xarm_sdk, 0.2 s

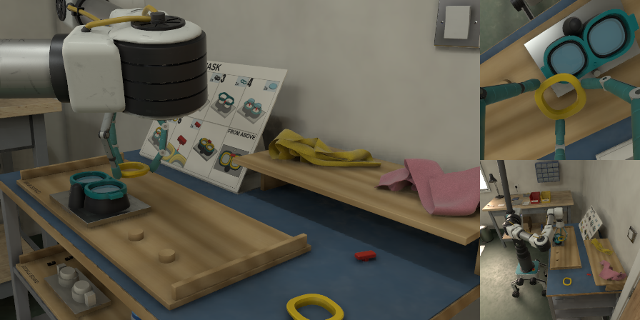R 486 -100 104, 0 0 -100, 86 51 0, 67, tips 0 -39 199, 35 20 199, -35 21 199. Base. Camera 89 -921 380, 60 75 -28, 78 -63 1
arm.set_servo_cartesian([486.0, -100.2, 104.1, 180.0, 0.2, 120.6])
arm.set_gripper_position(326)
arm.move_thumb(0.0, -38.8, 199.1)
arm.move_index(34.8, 20.3, 199.2)
arm.move_middle(-35.2, 20.6, 199.3)
base.move(0.0, 0.0, 0.0)

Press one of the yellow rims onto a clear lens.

arm.set_servo_cartesian([472.1, -57.5, 105.9, 179.9, 0.0, 120.7])
arm.set_gripper_position(255)
arm.move_thumb(0.0, -31.1, 198.1)
arm.move_index(24.7, 14.7, 197.5)
arm.move_middle(-23.5, 14.2, 197.3)
base.move(0.0, 0.1, 0.0)
